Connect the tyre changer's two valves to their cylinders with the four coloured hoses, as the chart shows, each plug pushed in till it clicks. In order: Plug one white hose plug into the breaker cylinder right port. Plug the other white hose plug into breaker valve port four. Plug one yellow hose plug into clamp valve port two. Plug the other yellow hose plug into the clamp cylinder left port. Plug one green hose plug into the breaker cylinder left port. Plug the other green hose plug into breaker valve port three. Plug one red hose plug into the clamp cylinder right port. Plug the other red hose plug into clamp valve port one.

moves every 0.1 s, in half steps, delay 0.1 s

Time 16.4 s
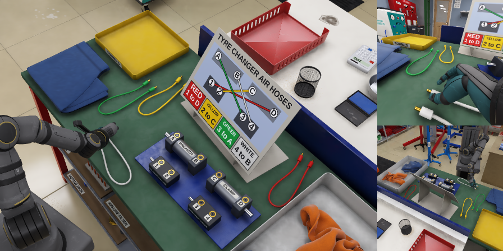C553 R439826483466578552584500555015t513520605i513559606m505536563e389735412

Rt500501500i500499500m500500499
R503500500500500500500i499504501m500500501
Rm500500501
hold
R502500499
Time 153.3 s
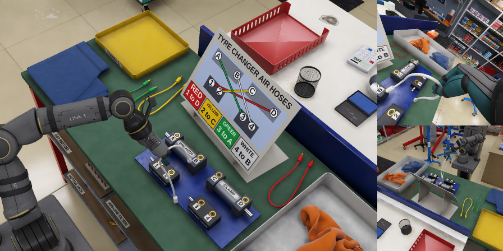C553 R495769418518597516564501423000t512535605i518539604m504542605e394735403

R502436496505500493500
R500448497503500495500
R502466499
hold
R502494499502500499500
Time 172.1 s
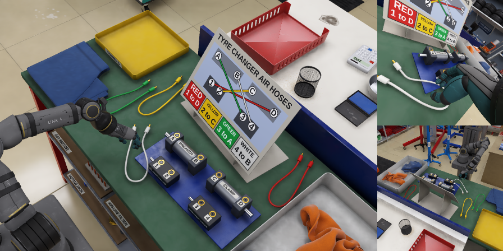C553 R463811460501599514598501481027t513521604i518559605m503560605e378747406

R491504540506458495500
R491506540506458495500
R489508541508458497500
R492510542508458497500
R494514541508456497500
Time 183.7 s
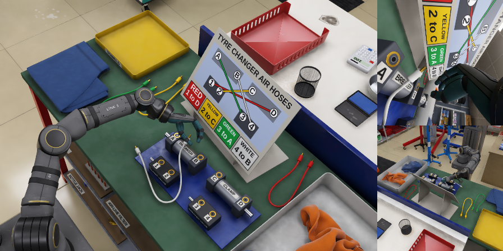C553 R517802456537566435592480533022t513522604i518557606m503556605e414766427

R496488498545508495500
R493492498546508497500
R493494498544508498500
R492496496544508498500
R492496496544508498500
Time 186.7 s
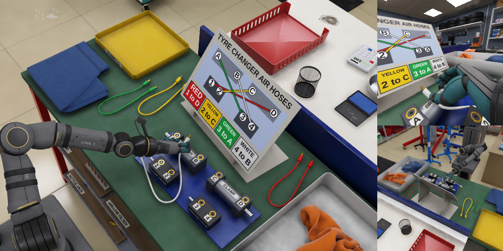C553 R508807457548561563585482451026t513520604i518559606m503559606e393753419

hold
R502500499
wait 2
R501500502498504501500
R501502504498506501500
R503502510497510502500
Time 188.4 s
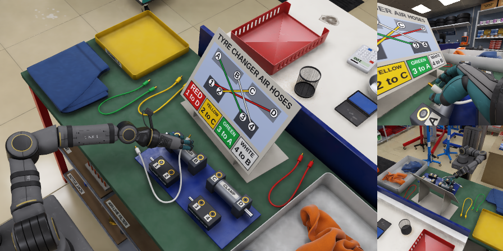C553 R512812463556564552577483438026t513520604i518559606m503559606e392775426

hold
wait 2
R502502499504504505500
R500502500506508508500t500502500i500496499m500496499
R500502500508508507500t500505500i500493499m500494499
R502500499505506503500i500494500m500495500
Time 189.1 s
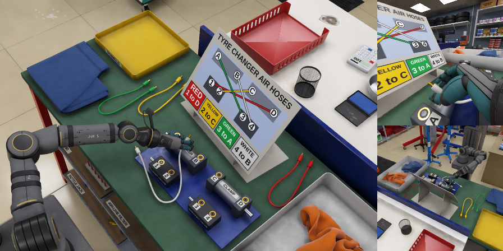C553 R511813463556565552576485437025t513520604i518558605m503558605e392775426

R502500499t500504500i500496500m500496500
Rt500503500i500496500m500496500
Rt500504500i500495500m500495500
Rm500495500
Rt500499500i499500500m500495500
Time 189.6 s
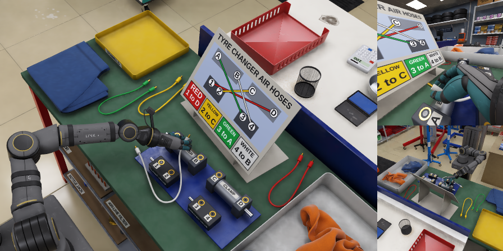C553 R511813464556564552575487435012t513526604i518550605m503550605e392776426

Rt500504499i499497499m500499499
Rt501510497i499494498m500499499
Rt501515495i500491497m500498498
Rm501497498
Ri500491497m501496498
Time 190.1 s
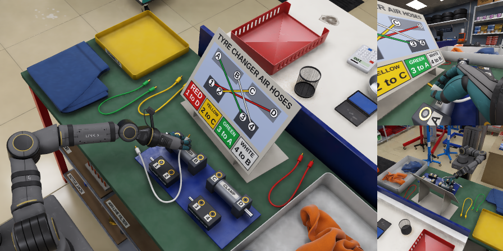C553 R511813464556564552575487435010t513527604i517549605m503549605e392776426

hold
hold
R502484499487496503500t501517494i499487495m500494497e508472497
R504468499472492504500t502519493m500493497
R507450499454486506500i498487494e522440493
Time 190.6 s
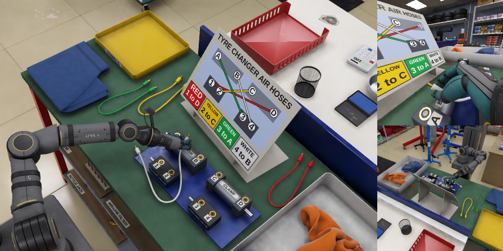C553 R511812464556565551575487435009t513528604i518549605m504549605e392775426

R510442497437482507500
R513440494425478508500
R515444493421476509500
R520452490419476510500
R521460488419476510500
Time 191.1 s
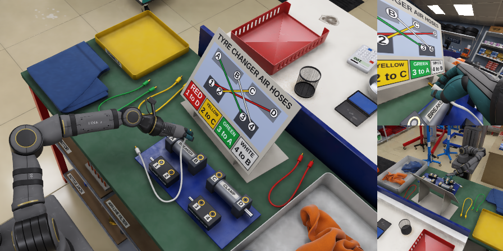C553 R513803463548584527583468454008t513528604i516548605m504548605e398765425

R523472484419476510500
R524482481419476510500
R524492481419476510500
R524498479418474509500
R522506480418474509500m500496499
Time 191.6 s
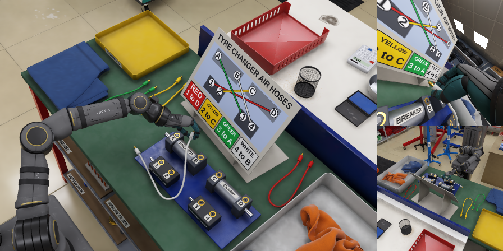C553 R516798459540590486590458489007t513528604i516548605m504547604e406761425

R522514480418474509500
R522520480419476510500
R521524481419476510500
R519530482419476510500
R516534485419476510500
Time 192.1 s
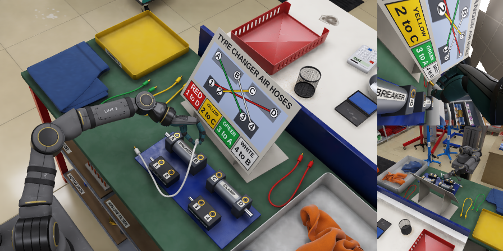C553 R520800454541574446591468525007t514529604i516549605m504546605e412764426

R511536489418476509500
R508536491421476509500t500518493i501486495m500497498
R505534493431478509500
R503528495445484508500e505518503
R502518496465490504500
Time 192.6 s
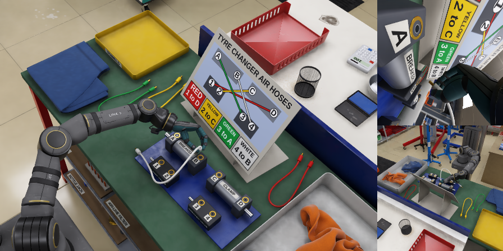C553 R523806451549537421586497551007t514529604i518548605m503548605e415772428

Rt500518493i498487495m500494497
hold
hold
Rt502515495i500489495m501497498
Rt502511496i500491496m501498499
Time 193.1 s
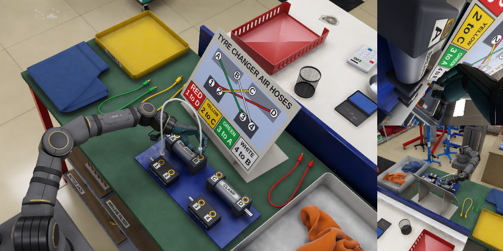C553 R523808450551529419584505554006t511529604i517548605m503547605e415773429

hold
hold
Rt503511497
Rt502507498m500498499
Rt502508497i499494498m500498499
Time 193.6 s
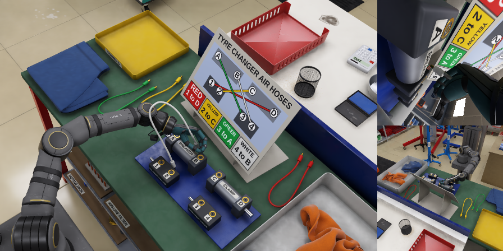C553 R523808450551529419584505554000t512536601i517543603m504545604e415773429

Rt501497503i500501502m500498502
hold
Rt501499502i501498501m500497501
Rt500503501i500496500m500495500
Rt500505500i500495499m500495500
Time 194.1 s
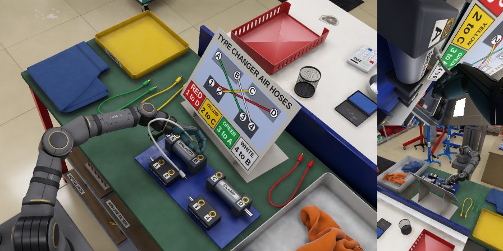C553 R523808450551529419584505554000t513533604i518544605m504543605e415773429

Rt500506500i500495499
Rt501507499i500497499m500498499
Rt501513495i499492497m500495497
Rt502523492i498486494m500492496
Rt503525489i497484492m501491495
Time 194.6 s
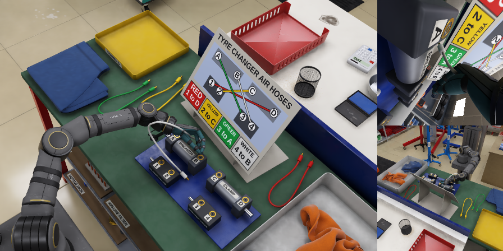C553 R523808450551529419584505554000t512536605i518541605m503539606e415773429

Rt504524490
hold
Rt504521491
hold
hold
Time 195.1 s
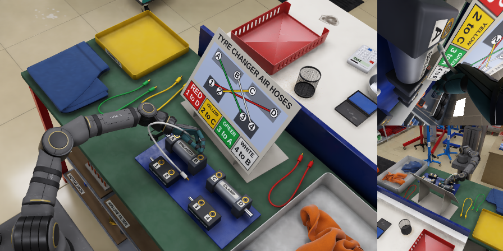C553 R523808450551529419584505554000t511540604i519538604m502538605e415773429

hold
Rt504521491m502493496
hold
hold
hold
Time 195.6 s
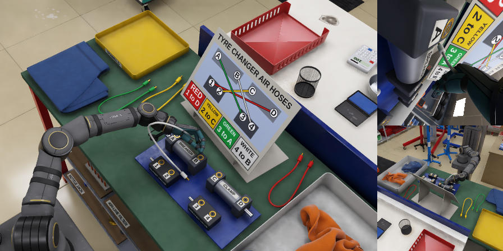C553 R523808450551529419584505554000t511540604i519539604m504539606e415773429

hold
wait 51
R501486494t503520491i497487494
R502500499t503519492i497488494m500493496
hold
hold
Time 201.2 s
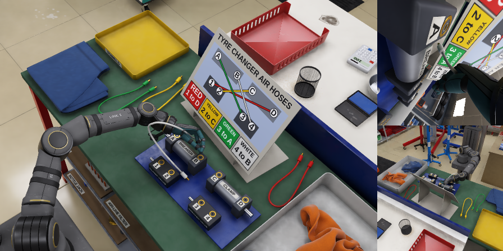C553 R523807450551529419584505554000t512540604i518540605m504539606e415772429

hold
hold
Rt503518492
Rt503517493i497489494
hold
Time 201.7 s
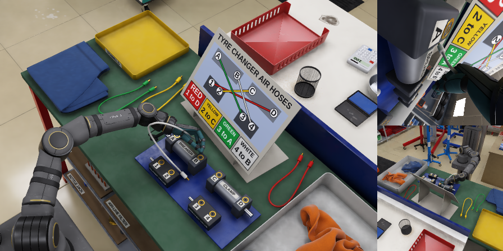C553 R523808450551529419584505554000t511540604i519539605m504539606e415773429

Rt503516493i497490495m500494496
Rt502515494m500494497
Ri496491496
hold
Rt502512495i496491496
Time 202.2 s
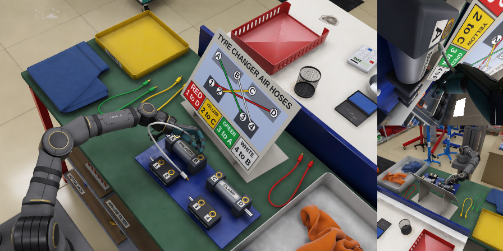C553 R523808450551529419584505554000t512542604i520539604m502538605e415773429

hold
Rt502512495
hold
hold
hold
hold
hold
hold
hold
hold
hold
Ri496493497
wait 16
R499486496
R497470492503500500500
R491448489504500502500
R489434486505502503500
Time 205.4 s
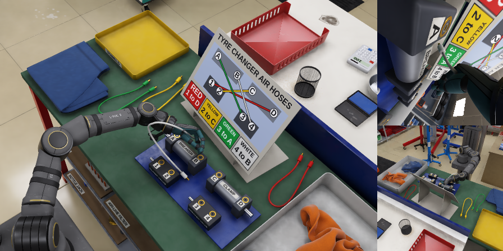C553 R523806450551529419584504554000t512543603i521538604m503537605e415772428

R485424484507502502500
R483422485508502504500
R479422489515504506500
R474422493520506509500
R466426502524506511500
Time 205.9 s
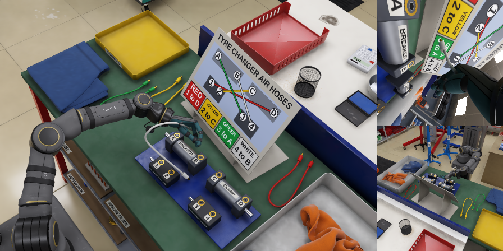C553 R519792448549536420585503553000t512543603i521538604m503537605e411760425

R456430512527506512500
R446438519527508512500
R440444524527508512500
R435452528527508512500
R431462529528508513500
